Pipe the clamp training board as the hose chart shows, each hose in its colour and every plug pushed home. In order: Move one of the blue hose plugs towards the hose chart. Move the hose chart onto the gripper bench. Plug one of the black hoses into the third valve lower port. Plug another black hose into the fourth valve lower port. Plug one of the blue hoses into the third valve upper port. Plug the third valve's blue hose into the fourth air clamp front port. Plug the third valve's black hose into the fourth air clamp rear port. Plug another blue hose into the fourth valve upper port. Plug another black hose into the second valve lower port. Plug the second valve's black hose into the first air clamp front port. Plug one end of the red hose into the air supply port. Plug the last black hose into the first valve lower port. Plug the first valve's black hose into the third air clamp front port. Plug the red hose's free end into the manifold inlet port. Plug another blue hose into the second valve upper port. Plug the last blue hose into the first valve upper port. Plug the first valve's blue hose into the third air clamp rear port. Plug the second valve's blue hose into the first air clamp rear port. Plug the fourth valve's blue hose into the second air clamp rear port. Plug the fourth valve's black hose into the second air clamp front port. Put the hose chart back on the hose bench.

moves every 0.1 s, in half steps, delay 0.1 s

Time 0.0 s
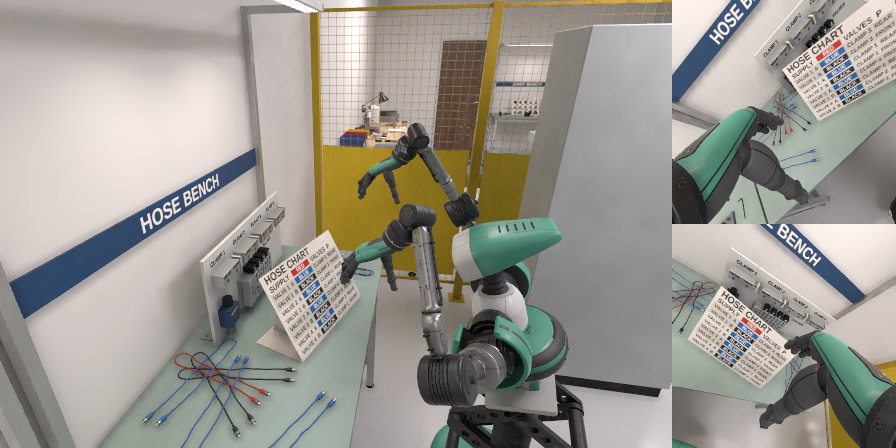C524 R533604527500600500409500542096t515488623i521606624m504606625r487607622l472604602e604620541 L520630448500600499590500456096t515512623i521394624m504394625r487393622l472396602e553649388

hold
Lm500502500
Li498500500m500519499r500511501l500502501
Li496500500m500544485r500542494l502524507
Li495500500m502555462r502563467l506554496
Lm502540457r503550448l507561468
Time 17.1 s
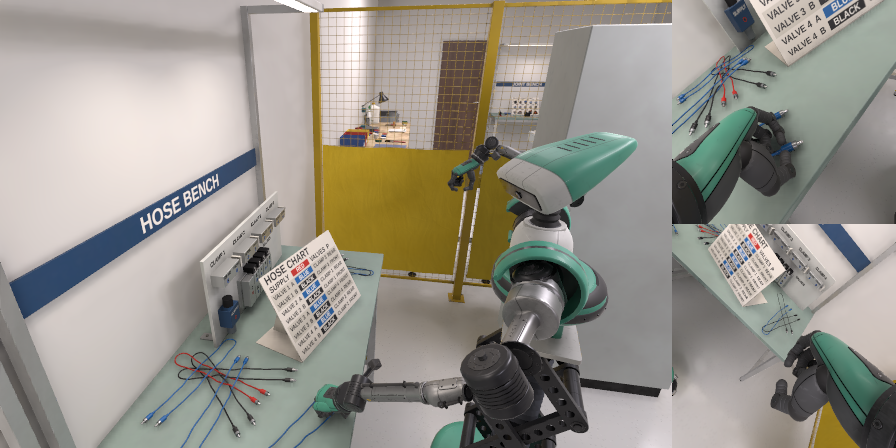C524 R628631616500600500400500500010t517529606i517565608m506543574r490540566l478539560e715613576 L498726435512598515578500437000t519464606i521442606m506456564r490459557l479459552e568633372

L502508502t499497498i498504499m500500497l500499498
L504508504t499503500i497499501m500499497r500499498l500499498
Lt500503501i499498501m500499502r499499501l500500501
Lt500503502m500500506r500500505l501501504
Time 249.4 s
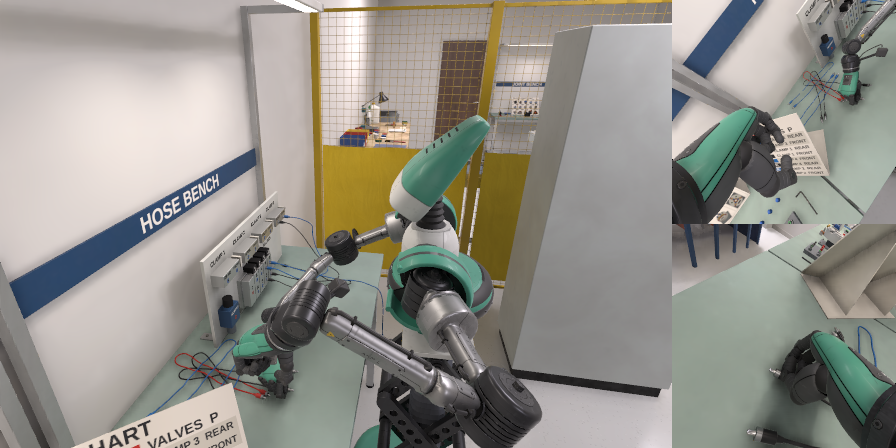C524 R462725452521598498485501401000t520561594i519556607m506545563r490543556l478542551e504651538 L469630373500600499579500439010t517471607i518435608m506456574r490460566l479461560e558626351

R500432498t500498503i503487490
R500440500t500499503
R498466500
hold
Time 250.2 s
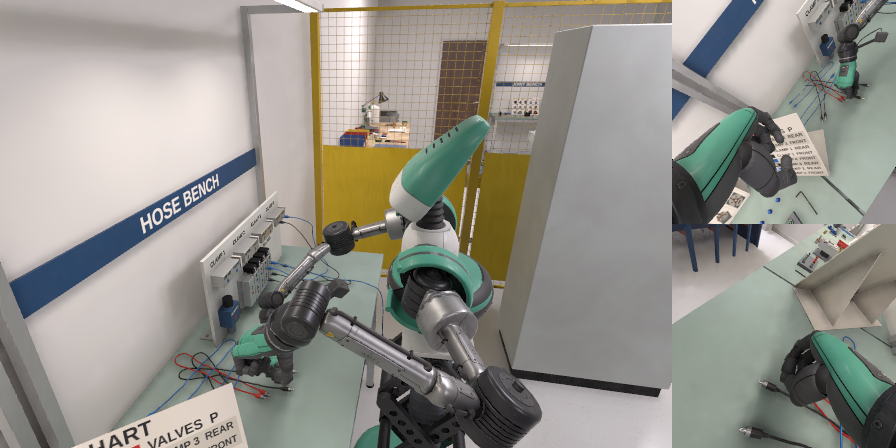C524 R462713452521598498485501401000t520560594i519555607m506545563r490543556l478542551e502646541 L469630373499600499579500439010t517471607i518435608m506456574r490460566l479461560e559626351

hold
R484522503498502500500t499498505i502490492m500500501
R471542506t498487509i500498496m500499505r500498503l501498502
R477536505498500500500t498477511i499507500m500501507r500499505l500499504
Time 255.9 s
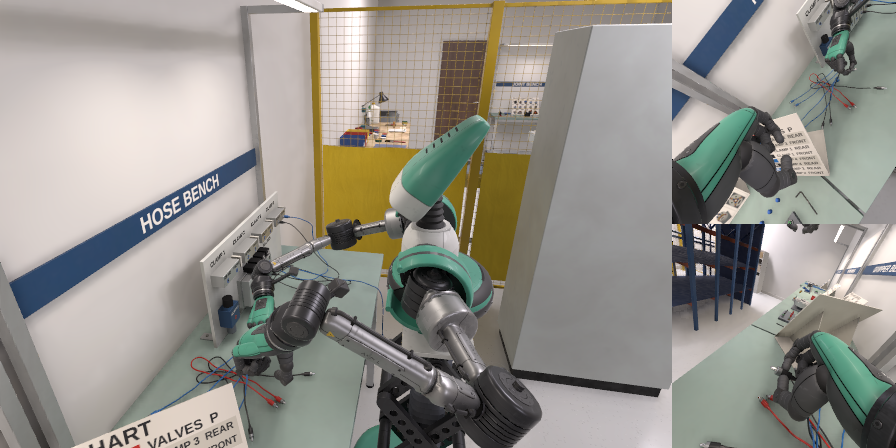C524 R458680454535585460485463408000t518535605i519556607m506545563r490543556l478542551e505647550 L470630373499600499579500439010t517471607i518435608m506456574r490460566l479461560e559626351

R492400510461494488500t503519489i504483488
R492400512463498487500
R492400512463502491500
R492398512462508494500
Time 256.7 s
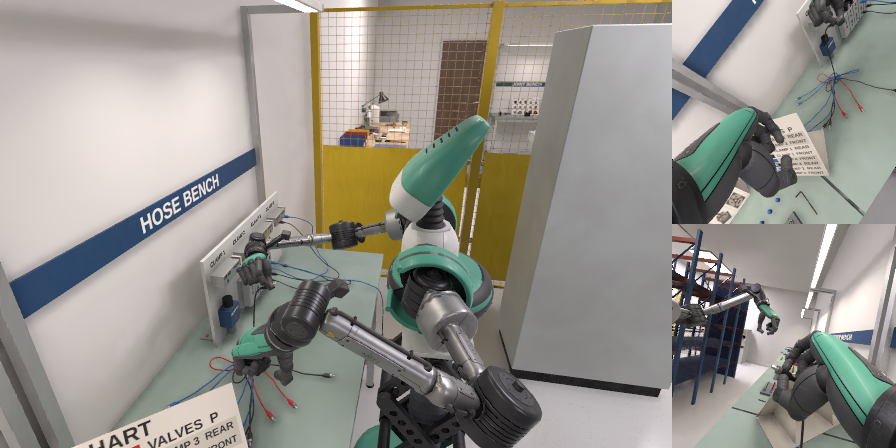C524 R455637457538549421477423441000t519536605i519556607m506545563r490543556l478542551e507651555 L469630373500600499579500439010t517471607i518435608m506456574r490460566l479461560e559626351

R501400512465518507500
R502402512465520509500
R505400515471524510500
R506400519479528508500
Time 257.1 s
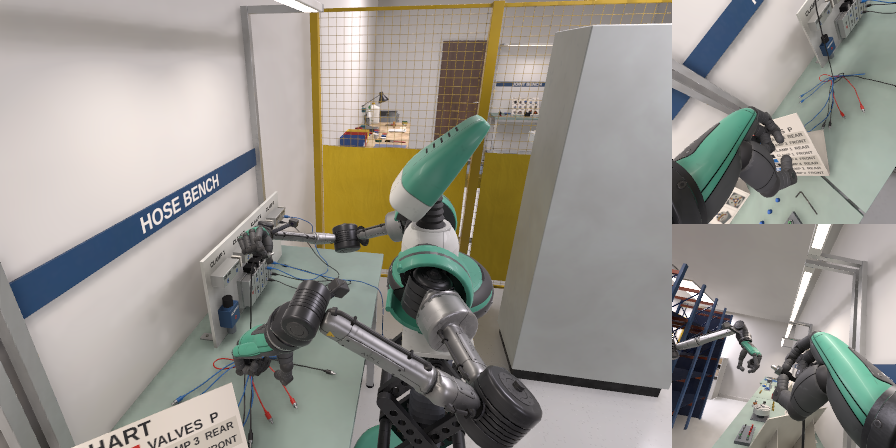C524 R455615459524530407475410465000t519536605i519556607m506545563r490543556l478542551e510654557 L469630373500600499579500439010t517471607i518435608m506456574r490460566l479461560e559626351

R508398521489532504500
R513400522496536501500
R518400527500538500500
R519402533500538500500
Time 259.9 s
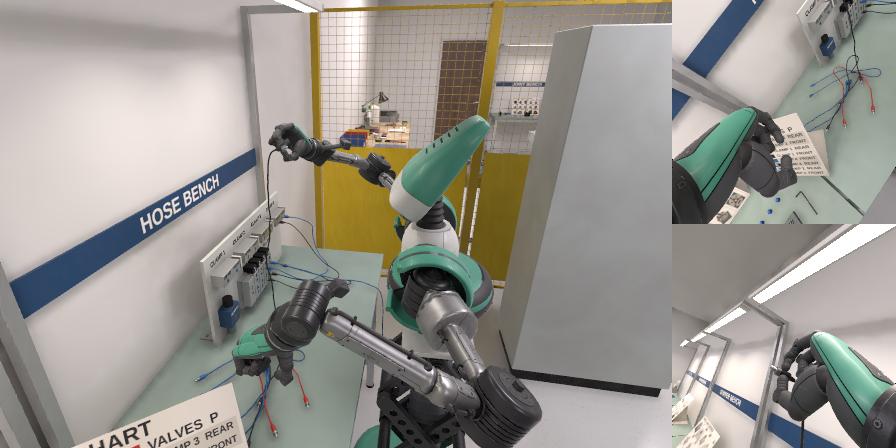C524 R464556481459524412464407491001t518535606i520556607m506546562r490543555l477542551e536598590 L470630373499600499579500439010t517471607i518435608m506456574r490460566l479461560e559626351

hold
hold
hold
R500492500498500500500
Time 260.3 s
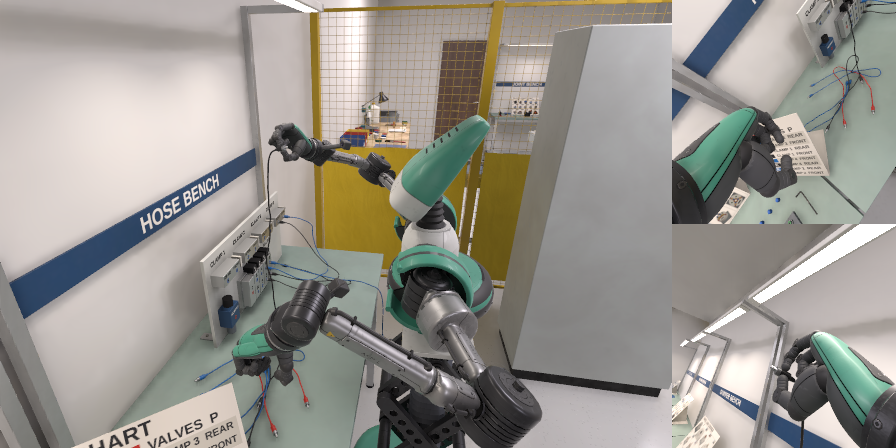C524 R464556481459524412464407491001t518535606i520556607m506546562r490543555l477542551e536598590 L470630373499600499579500439010t517471607i518435608m506456574r490460566l479461560e559626351

R500482500
R498472500496498501500
R498462500496496501500
R497452503494496501500
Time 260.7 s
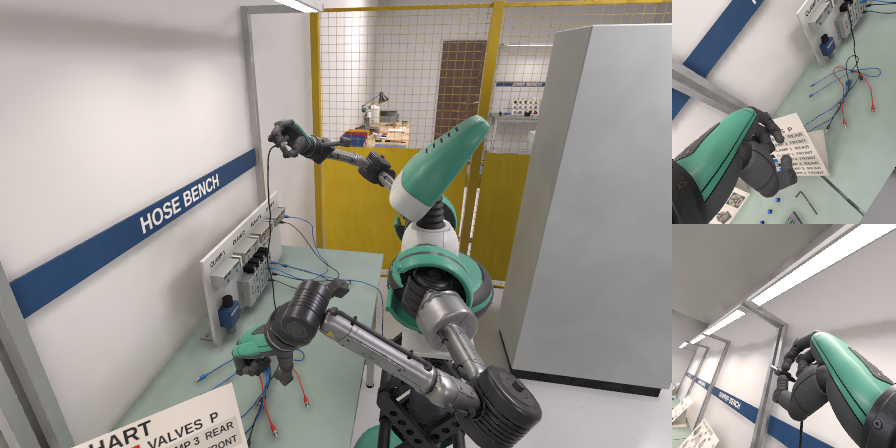C524 R463552481460522411464407493001t518535606i520556607m506546562r490543555l477542551e535597589 L470630373499600499579500439010t517471607i518435608m506456574r490460566l479461560e559626351

R497438505494496501500
R495436507492496502500
R496436509492496502500t501510495i501490494
R498438509492496502500t501512494i501489493
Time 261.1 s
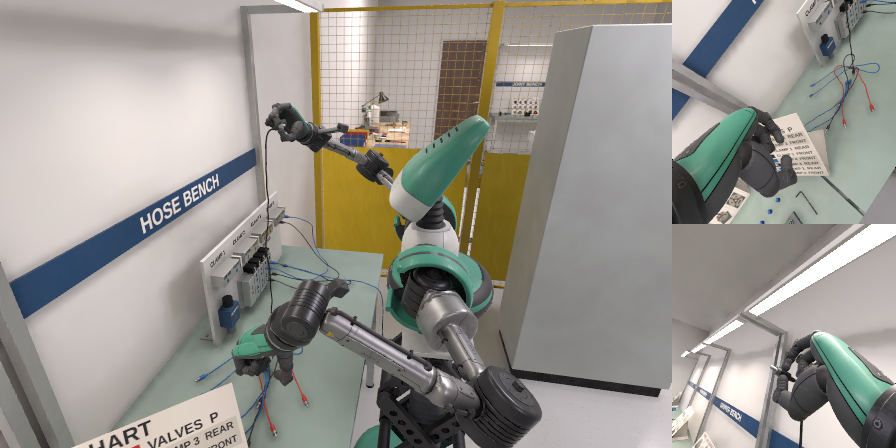C524 R463540482463518409465406496001t518535606i520556607m506546562r490543555l477542551e533594586 L470630373499600499579500439010t517471607i518435608m506456574r490460566l479461560e559626351

R500438510493496504500t502514492i502487491
R502440512494494501500t502516491i502485490
R505440515494496501500t502518489i502483488
R505446513494496501500t502519489
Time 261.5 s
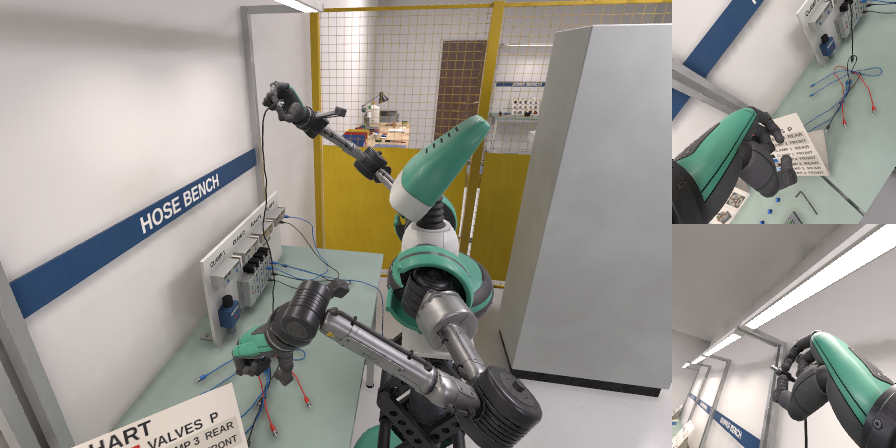C524 R463528484466514407466406498001t519535606i519556607m506546562r490543555l477542551e532590583 L469630373499600499579500439010t517471607i518435608m506456574r490460566l479461560e559626351

R502456512494498501500
R502466510494498501500t501515492i503486491
R502476508t500510495i502490494m500500499l501500499
R499488506t500507496i502492495
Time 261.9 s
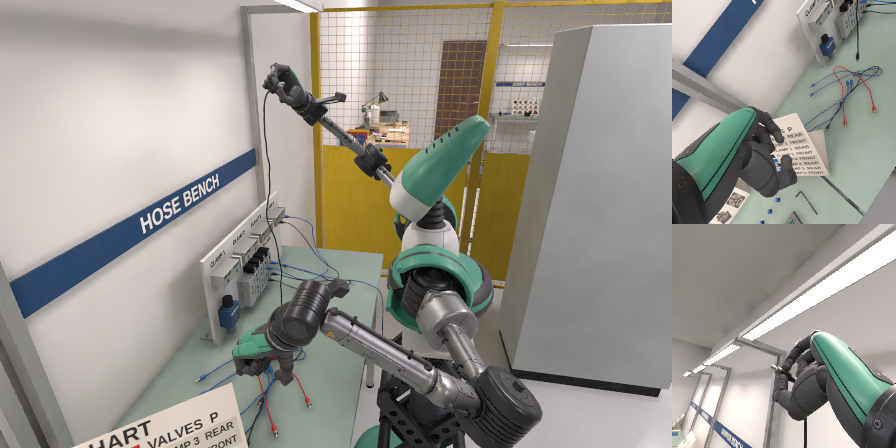C524 R464519486468510406467406501000t519535606i519556608m506546562r490543555l477542551e531588581 L470630373499600499579500439010t517471607i518435608m506456574r490460566l479461560e559626351

Rl501500500
hold
hold
hold
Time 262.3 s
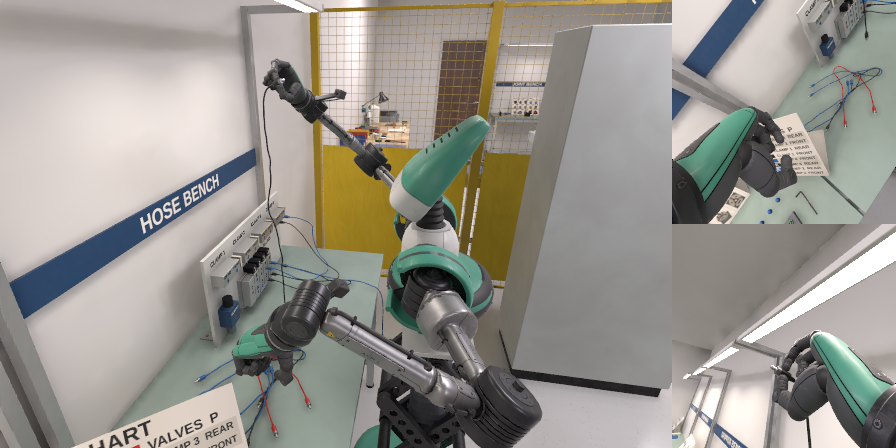C524 R463518487468510406467406502001t519535606i520556608m506546562r490543555l478542550e531588581 L470630373499600499579500439010t517471607i518435608m506456574r490460566l479461560e559626351

hold
hold
hold
hold
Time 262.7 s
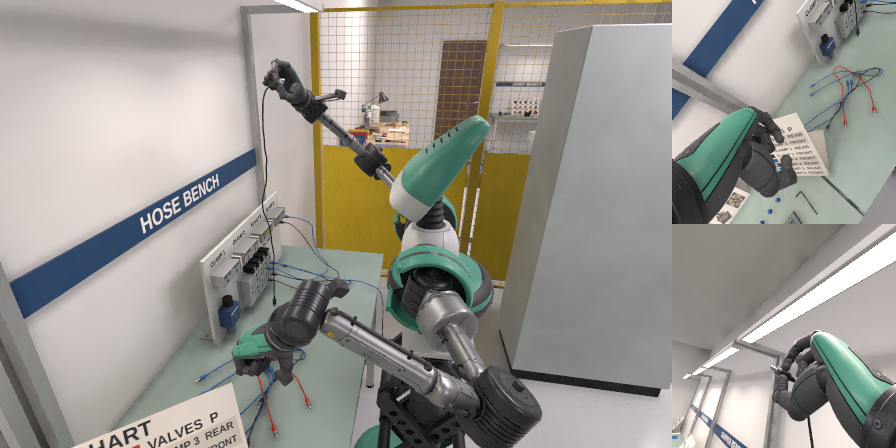C524 R463518487468510406467406502001t519535606i520556607m506546562r490543555l478542550e531588581 L470630373499600499579500439010t517471607i518435608m506456574r490460566l479461560e559626351

hold
hold
R502500508492498500500
R502500518484500499500
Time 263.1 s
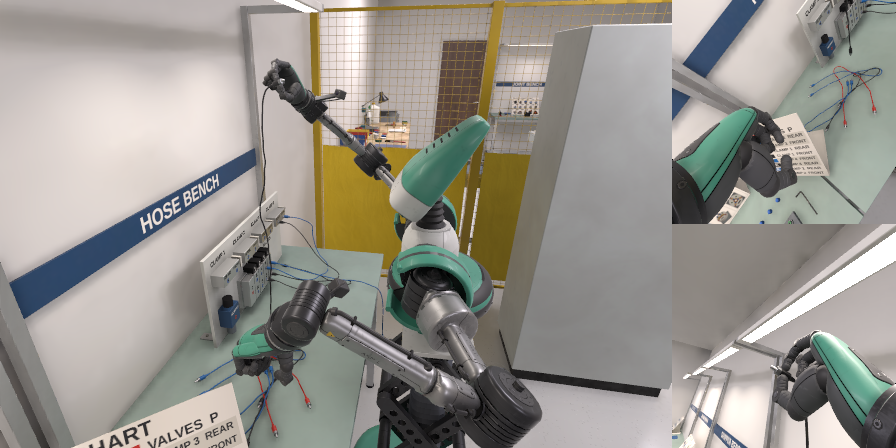C524 R463518487468509406467406502001t519535606i520556607m506546562r490543555l478542550e531589581 L470630373499600499579500439010t517471607i518435608m506456574r490460566l479461560e559626351

R502506530474504495500
R507512542467508491500
R513524550465514481500
R516532556467520470500t501509496i501491495m500500501e554514544
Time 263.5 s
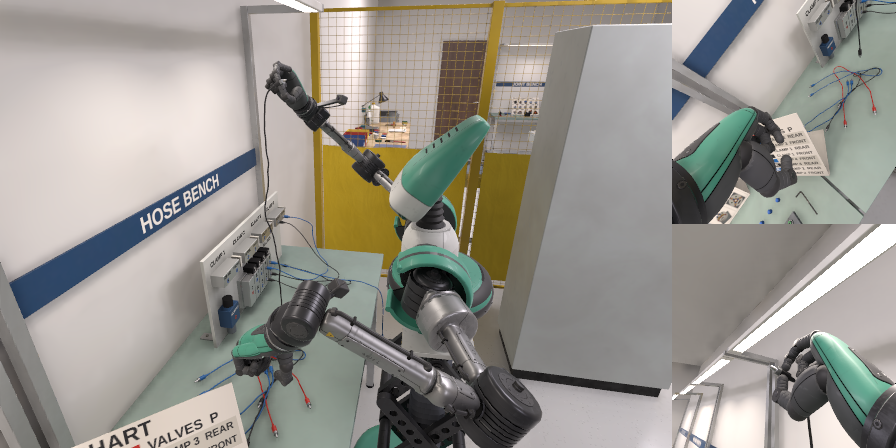C524 R464519494464493407463410521001t519535606i520556607m506546562r490543555l478542550e532597587 L469630373500600499579500439010t517471607i518435608m506456574r490460566l479461560e559626351

R517536554475526460500t501511494i501490493e578488541
R515540550482526455500t501513493i502488492e589470532
R512542548492526451500t501515492i502486491
R510540549497524449500t501517490i503485490
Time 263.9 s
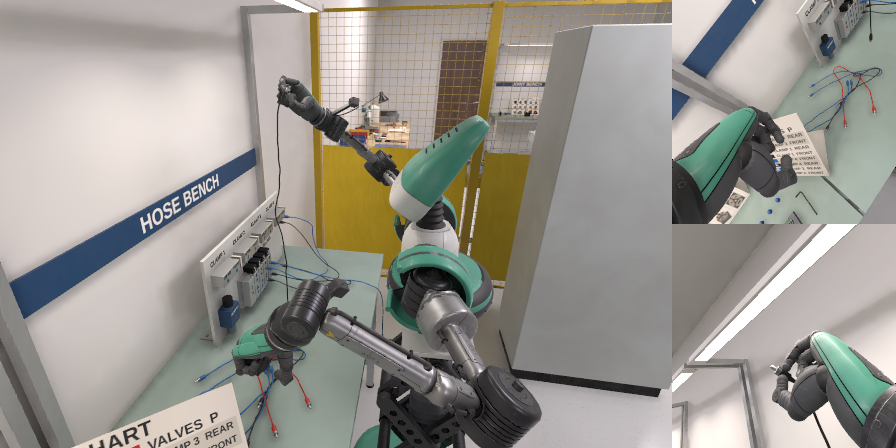C524 R466527505446490416446428544001t519535606i519556607m506546562r490543555l478542550e548593594 L470630373499600499579500439010t517471607i518435608m506456574r490460566l479461560e559625351

R510542545505518448500t502519488i504483488
R506540540509512445500
R506538536513508444500t502518489
R506538529515502444500
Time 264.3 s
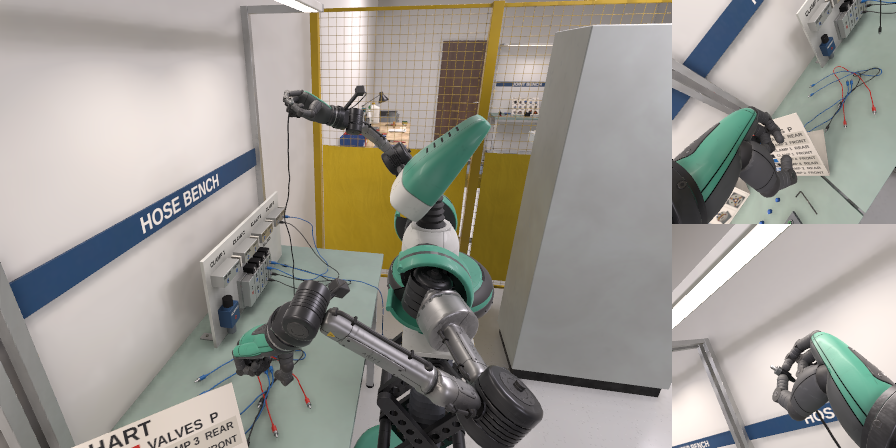C524 R468536515437514424429450550000t519535606i519556607m506546562r490543555l478542550e560589595 L470630373499600499579500439010t517471607i518435608m506456574r490460566l479461560e559625351

R504536528517496445500
R501534526519490447500
R499534525520482449500
R497532523521476453500e473482481
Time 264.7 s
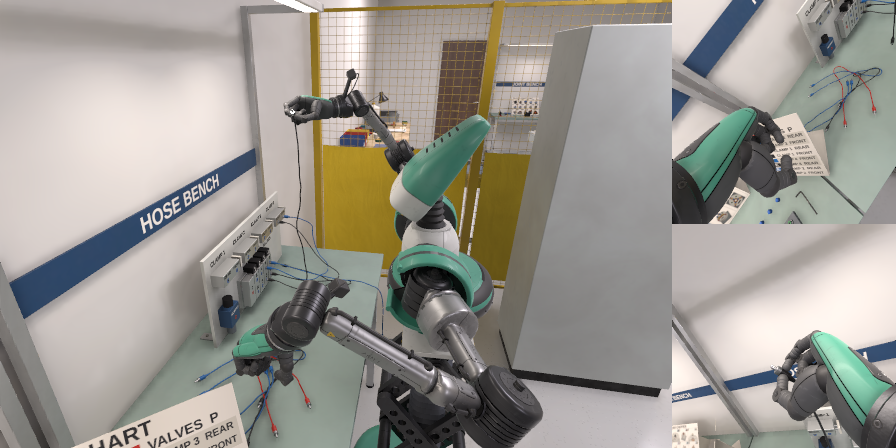C524 R469545521451545425413475542000t519536606i519556607m506546562r490543555l478542550e558586593 L470630373499600499579500439010t517471607i518435608m506456574r490460566l479461560e559625351

R498532529519470457500e470484482
R502534538516470462500e470492486
R511546553511484473500e496516509
R520564567509504486500t501517490i503485490e529536529
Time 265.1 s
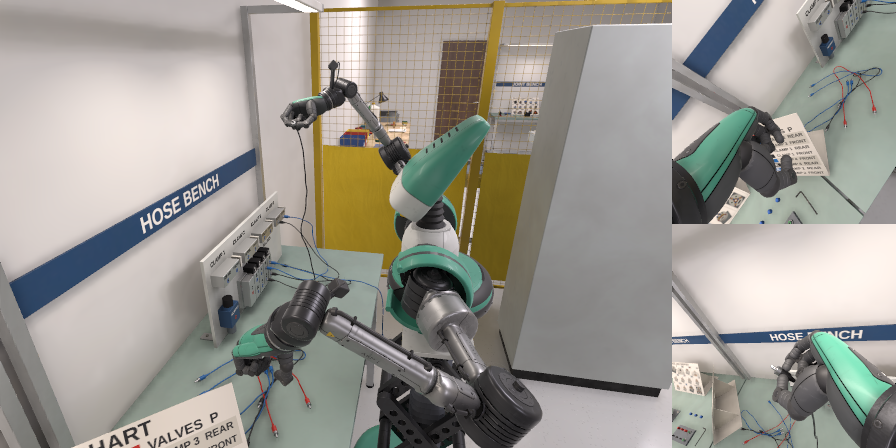C524 R470553527481564425403498522000t519536606i519556607m506546562r490543555l478542550e553586591 L469630373499600499579500439010t517471607i518435608m506456574r490460566l479461560e559626351

R524576573510522492500t501515491i503486491
R523582571514534491500
R517586562516538490500t501517489i503484489
R514590554516538490500t502518488i504483488
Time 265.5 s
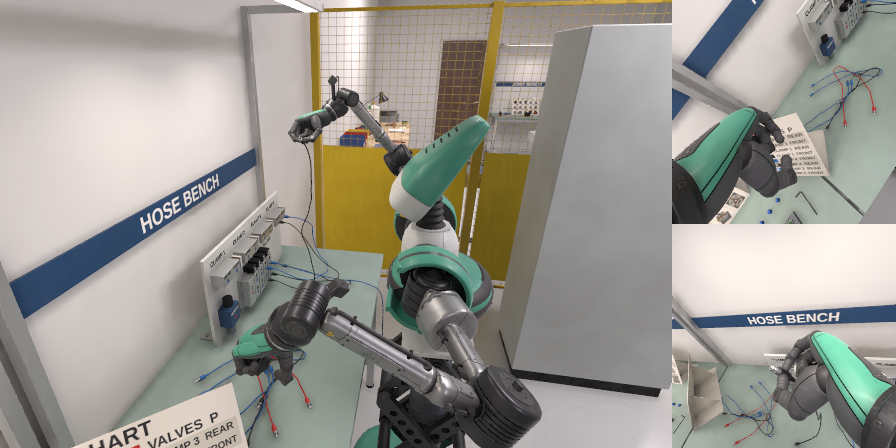C524 R475569542474571434408502538000t519535606i519556607m506546562r490543555l478542550e563595598 L470630374499600499579500439010t517471607i518435608m506456574r490460566l479461560e559626351

R510592547514538491500
R507596543513536493500
R505600534513534493500
R501604526511532496500e527534511
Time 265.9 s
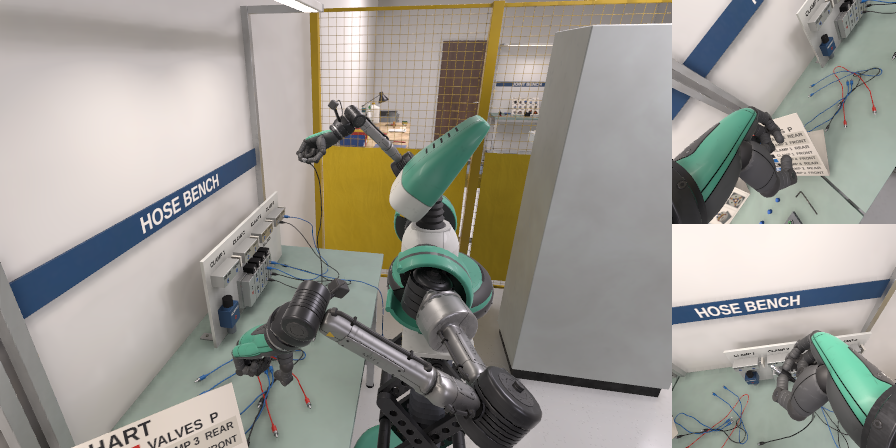C524 R476589552463578449421502561000t519536606i519556607m506546562r490543555l478542550e570604602 L469630373500600499579500439010t517471607i518435608m506456574r490460566l479461560e558626351

R496606521511530496500
R494608520509528496500
R492612520509528496500
R490610521508528498500t500515491i503486491
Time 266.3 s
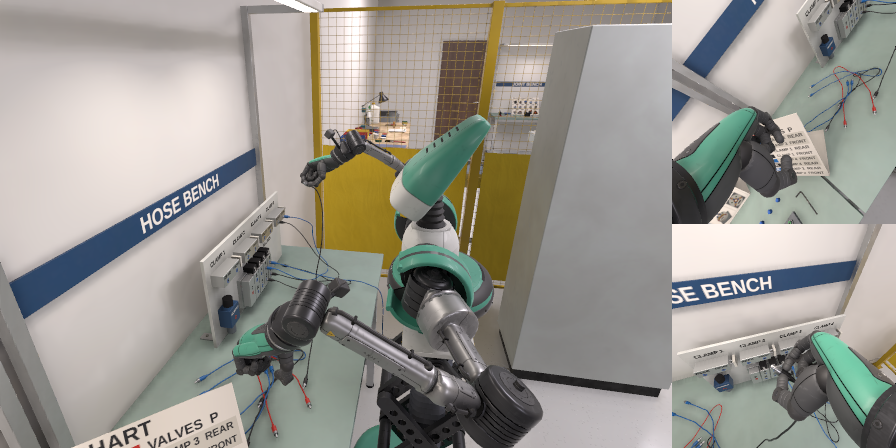C524 R475611557456582463436499577000t519536606i519556607m506546562r490543555l478542550e573611604 L470630373499600499579500439010t517471607i518435608m506456574r490460566l479461560e559625351

R488606521508526498500t499510494i502490494m500500499
R487604523508526498500t499507496i501493496
R480602521510526498500t500510495i502491495
R475602518510526500500t501512493i503489493m500500501e467498499
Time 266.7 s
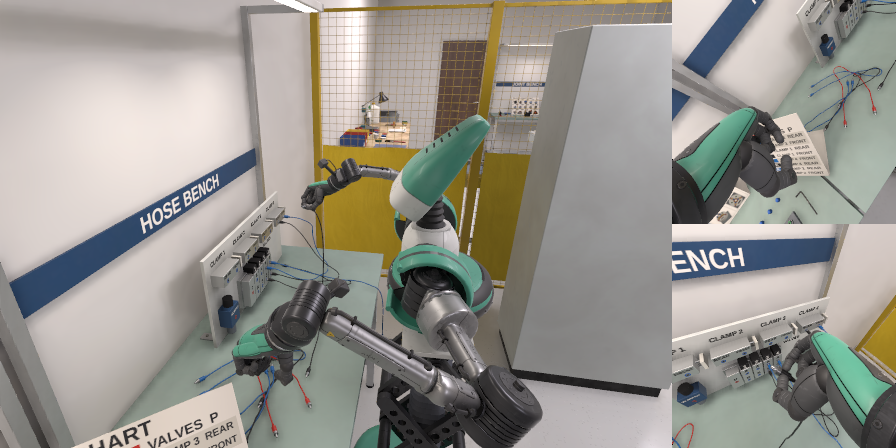C524 R472633562451584477451495587001t518535606i519556607m506546562r490543555l478542550e572615604 L470630373499600499579500439010t517471607i518435608m506456574r490460566l479461560e559625351

R470604513508526500500t501514492i503487492e452488496
R465606507508526500500t501516490i503485490e433484492
R462606506510526500500t502518489i504484489e415480485
R462606506510526500500t502519488i504483488
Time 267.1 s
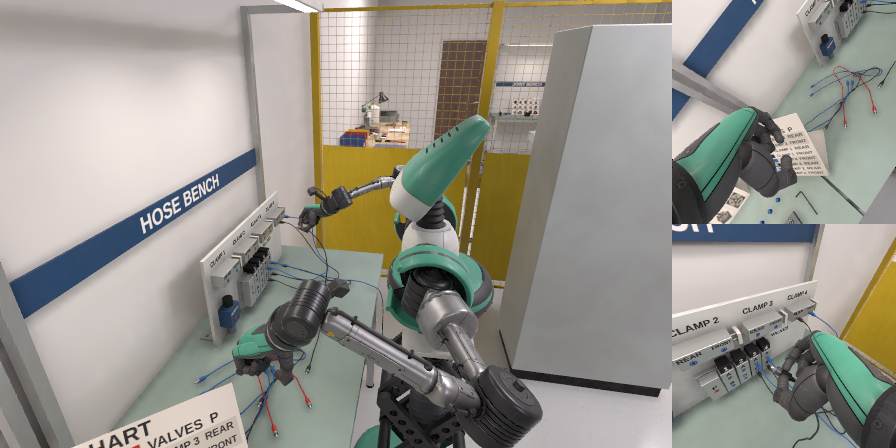C524 R465655565448585491468490594000t518535606i519556607m506546563r490543555l478542550e559612603 L470630373499600499579500439010t517471607i518435608m506456574r490460566l479461560e559626351

R463604508510528500500
R464604504510528500500e398526471
R464602504512526499500e402546463
R464602506514526499500e410558460
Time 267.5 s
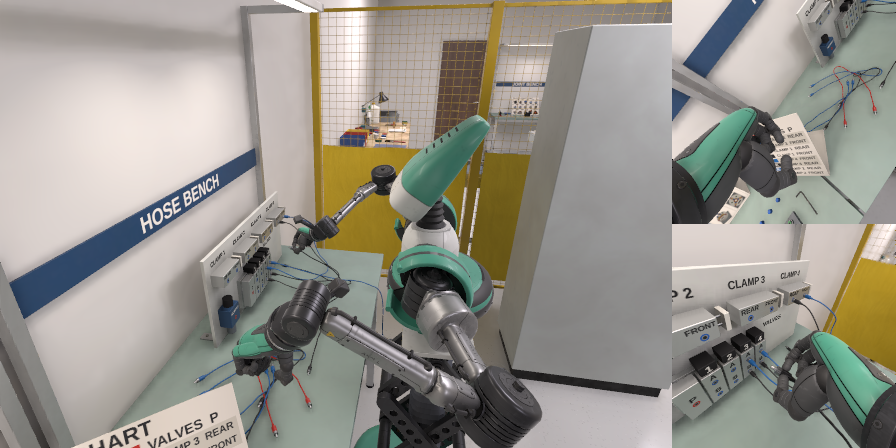C524 R458676567448585508486483598000t518535606i519556607m506546563r490543555l478542550e539616597 L469630373499600499579500439010t517471607i518435608m506456574r490460566l479461560e559625351

R459604509516528499500e407560446
R451598508518530498500e406556432
R449598509522530497500e406562416
R448596507523530495500e417570407
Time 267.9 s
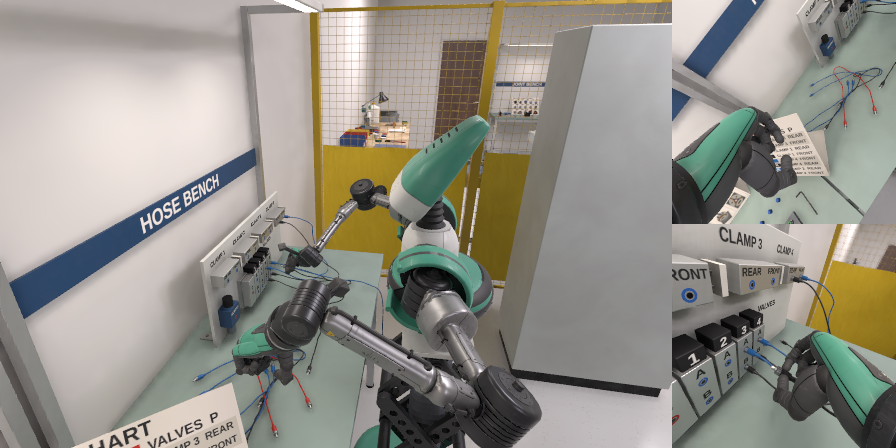C524 R449697570453584528505471596000t518536606i519556607m506546563r490543555l478542550e520628584 L470630373499600499579500439010t517471607i518435608m506456574r490460566l479461560e559626351

R448580505525528495500e430570400
R452566504523522495500e447566403
R458542503516512499500
R466526503506506501500t502520488i504481487
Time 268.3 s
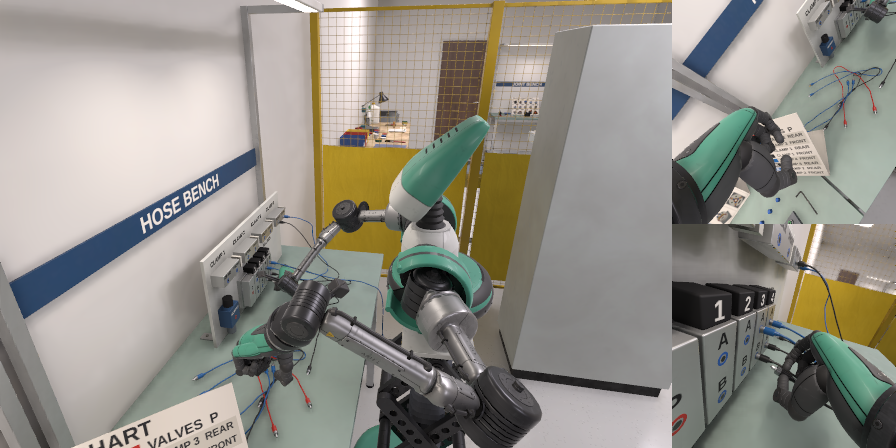C524 R439713572462578549520455587000t518536606i519556607m506546563r490543555l478542550e509641565 L469630373499600499579500439010t517471607i518435608m506456574r490460566l479461560e559625351

R480510504
R493502504
Rt502518489i504482488
Rt501514492i503486491m500500499
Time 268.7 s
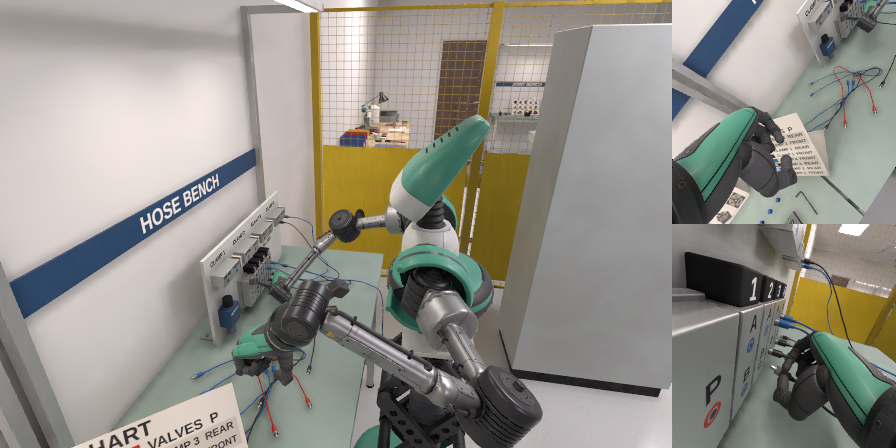C524 R435716572463578551522454586000t518536606i519556608m506546563r490543555l478542550e508643562 L470630373499600499579500439010t517471607i518435608m506456574r490460566l479461560e559625351

Rt501509495i502490494
hold
hold
hold
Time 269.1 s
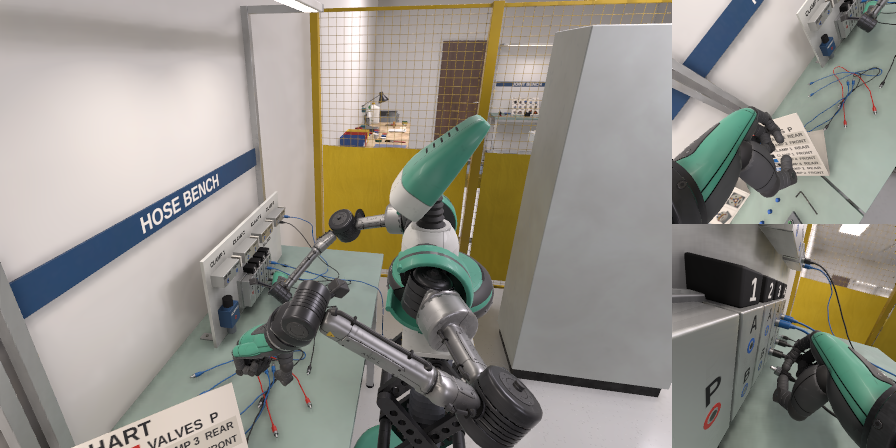C524 R435716572463578551522454586001t518535606i520556608m506546562r490543555l478542550e508643562 L470630373499600499579500439010t517471607i518435608m506456574r490460566l479461560e559625351

hold
hold
hold
hold
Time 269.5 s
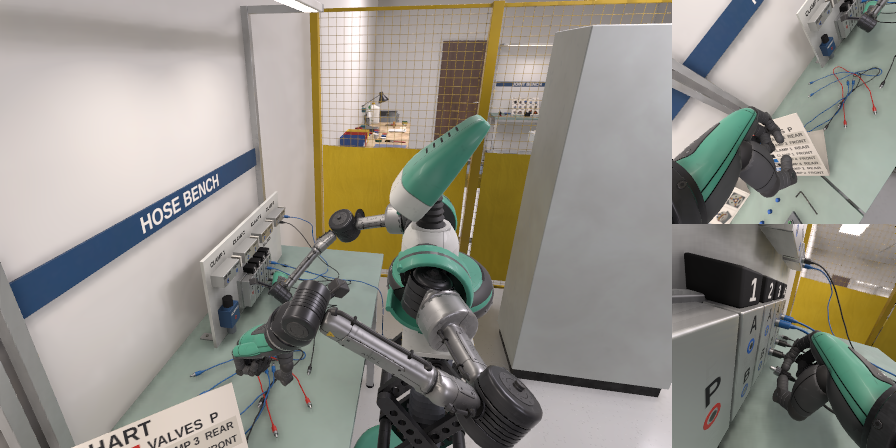C524 R435715572463578551522454586001t518535606i520556608m506546562r490543555l478542550e508643562 L470630373499600499579500439010t517471607i518435608m506456574r490460566l479461560e559625351

hold
hold
R496500499
R491500498
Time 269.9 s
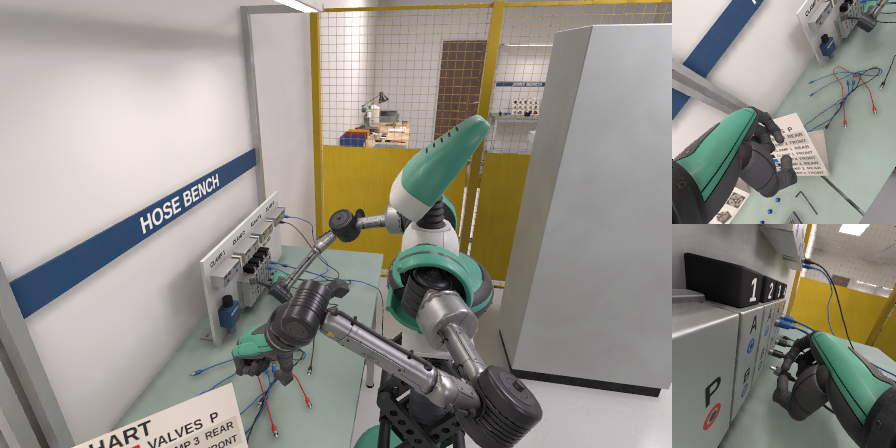C524 R435715572463578551522454586001t518535606i520556608m506546562r490543555l478542550e508643562 L470630373499600499579500439010t517471607i518435608m506456574r490460566l479461560e559625351

R487500499
R487498499500498498500
R490498500
R492498502
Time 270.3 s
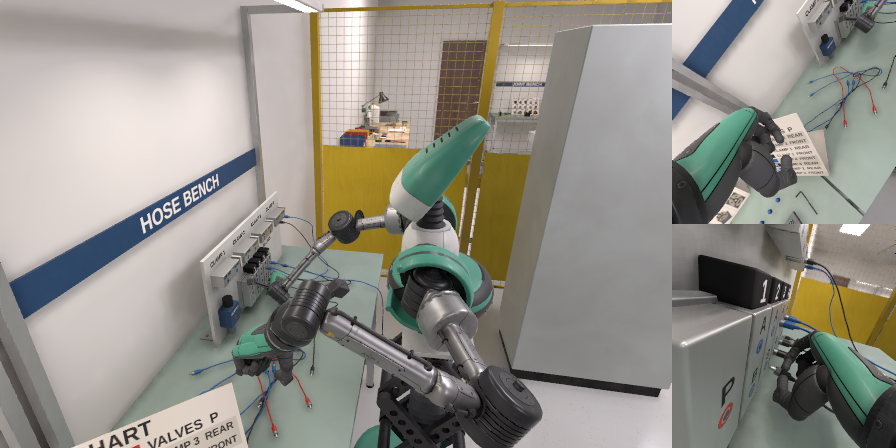C524 R433716572463578550521454586001t518535606i520556608m506546562r490543555l478542550e507644560 L469630373499600499579500439010t517471607i518435608m506456574r490460566l479461560e559625351

R494500501
R494498501
R496496499
R495492497
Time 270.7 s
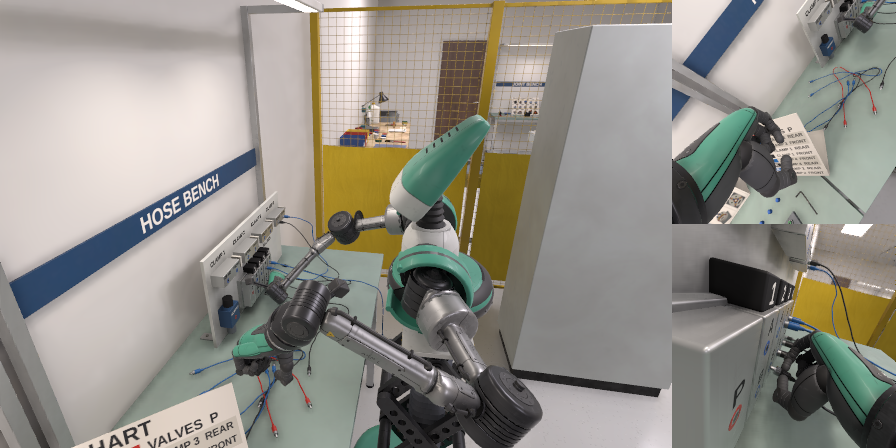C524 R432715572463578550521454586001t518535606i520556608m506546562r490543555l478542550e507644559 L470630373499600499579500439010t517471607i518435608m506456574r490460566l479461560e559625351

R495490497t501511495i501489494m500500501
R497490497t502513493i502487492
R497490497t502515492i502485491
R496490499t503517490i504484489
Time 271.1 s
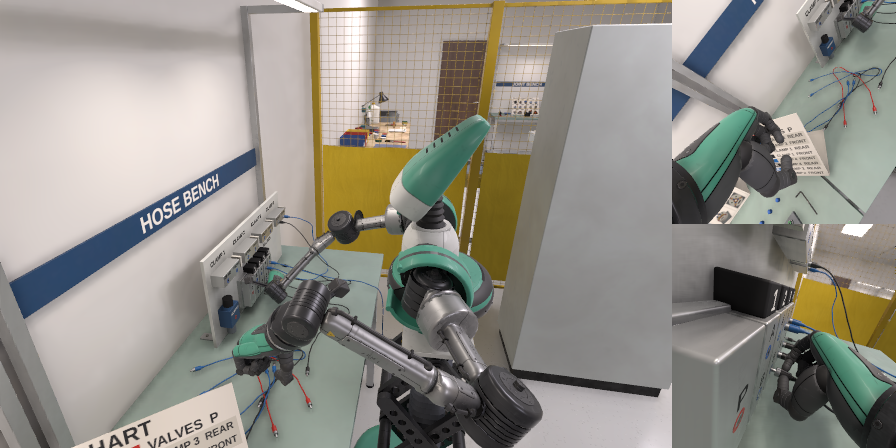C524 R431714571463578550521454587001t517535606i518556608m506546563r490543555l478542550e507643559 L470630373499600499579500439010t517471607i518435608m506456574r490460566l479461560e559625351

Rt503519488i504482487
Rt504521487i504481486
hold
hold
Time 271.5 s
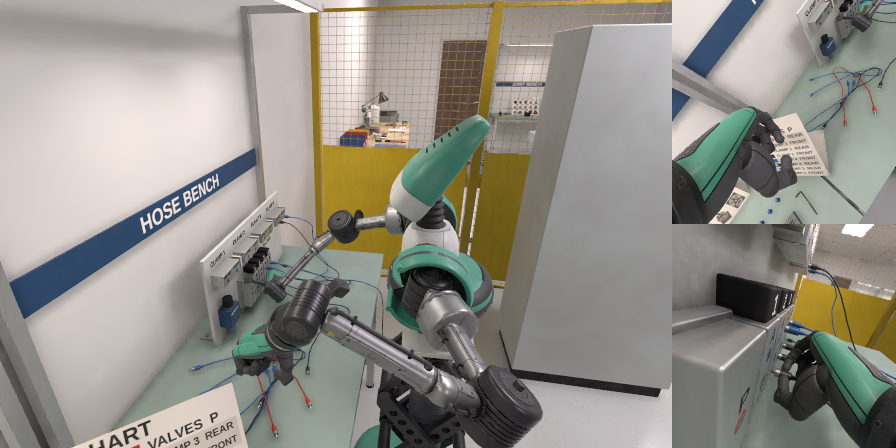C524 R431713571463578550521454587001t517535606i519556609m506546563r490543555l478542550e507643559 L470630373499600499579500439010t517471607i518435608m506456574r490460566l479461560e559625351

Ri504480485
hold
R496496499
R494496499
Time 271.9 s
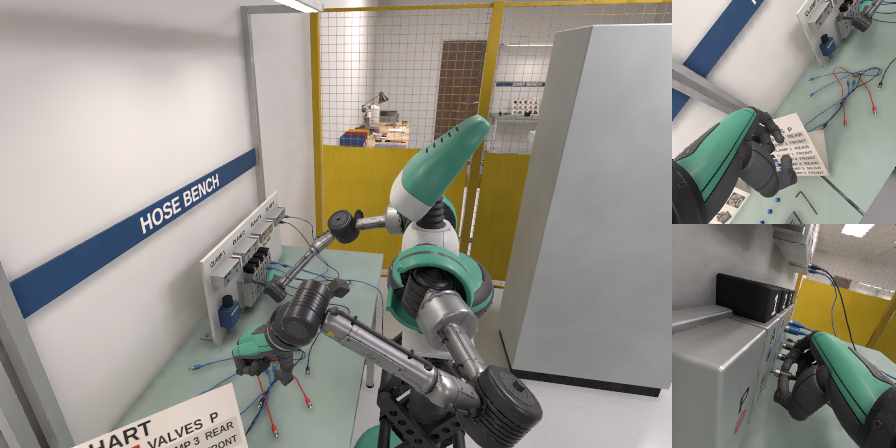C524 R431714571463578550521454587001t517535607i519556609m506546563r490543555l478542550e507643559 L470630373499600499579500439010t517471607i518435608m506456574r490460566l479461560e559625351

R492496500
R488496501
R486496501
R484496501500500502500
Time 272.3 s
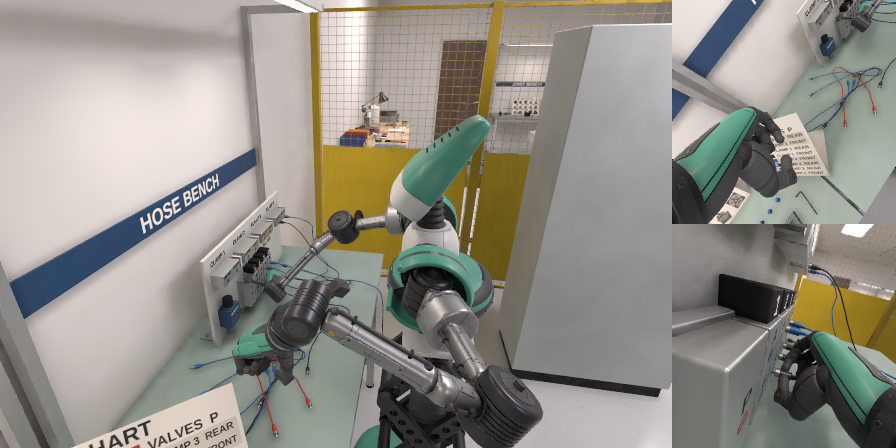C524 R430713571463578550521454587001t517535606i519556609m506546563r490543555l478542550e506644558 L470630373499600499579500439010t517471607i518435608m506456574r490460566l479461560e559625351

R482496504
R480498504
R480498502
R482496502
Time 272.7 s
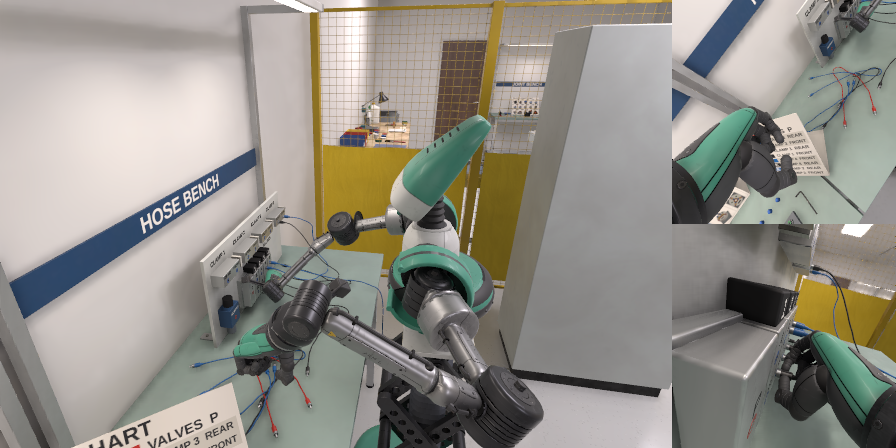C524 R429713572463578550521454586000t515536606i519557609m506546563r490543555l478542550e506644557 L470630373499600499579500439010t517471607i518435608m506456574r490460566l479461560e559625351

hold
hold
R490496502
R496496501
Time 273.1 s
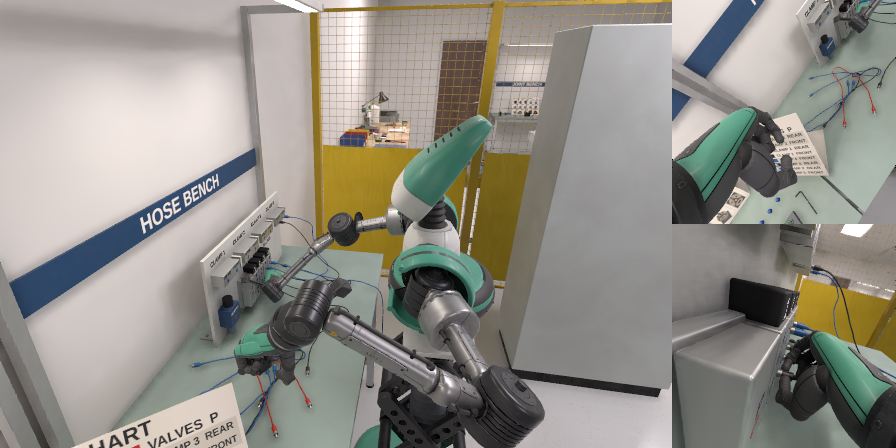C524 R429713572463578550521454586000t515536606i519557609m506546563r490543555l478542550e506644557 L470630373499600499579500439010t517471607i518435608m506456574r490460566l479461560e559625351

R502496500
R505496497
hold
hold
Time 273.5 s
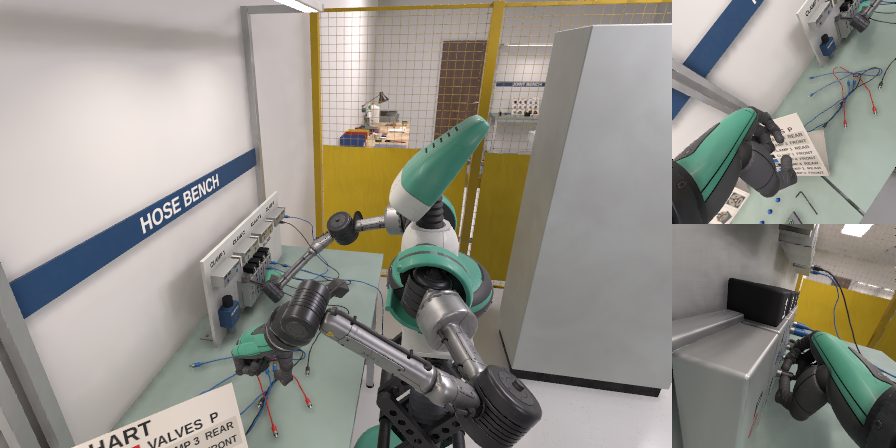C524 R429713572463578550521454586000t516536606i519556609m506546563r490543555l478542550e506644558 L469630373500600499579500439010t517471607i518435608m506456574r490460566l479461560e559625351

hold
hold
hold
hold
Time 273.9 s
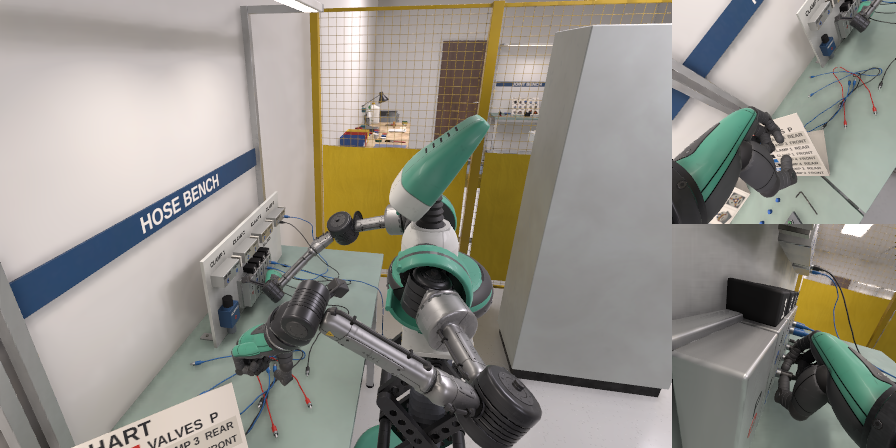C524 R429713572463578550521454586000t516536607i519556609m506546563r490543555l478542550e506644558 L469630373500600499579500439010t517471607i518435608m506456574r490460566l479461560e559625351

hold
hold
hold
Rt504520487
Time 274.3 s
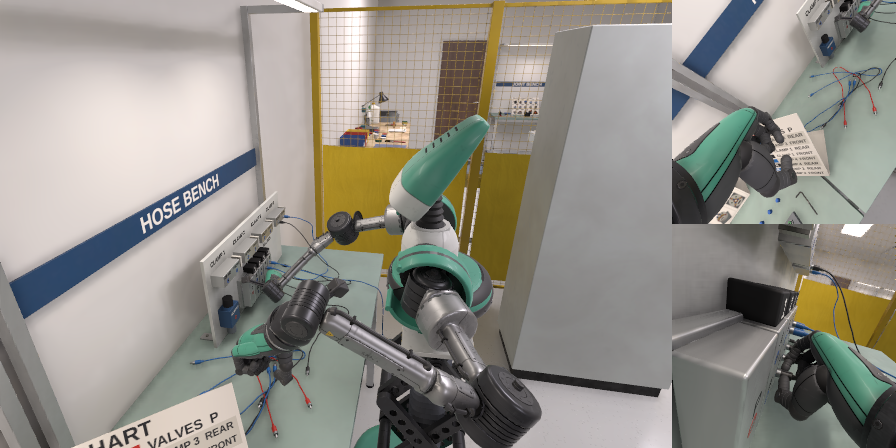C524 R429713572463578550521454586000t516536607i519556609m506546563r490543555l478542550e506644558 L469630373500600499579500439010t517471607i518435608m506456574r490460566l479461560e559625351

hold
hold
hold
hold
